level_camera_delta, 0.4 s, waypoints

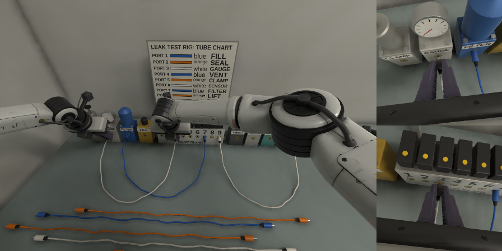R -54 454 500, 3 85 53, 100 0 -5, 12. L -342 455 509, 2 84 54, 100 0 -4, 11. Base. Head 0 38. Camera 515, 0 62 79, 100 0 0

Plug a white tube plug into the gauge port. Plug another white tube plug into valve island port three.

R500499510502500500489 L501500512501500500489 B500500500 E501500
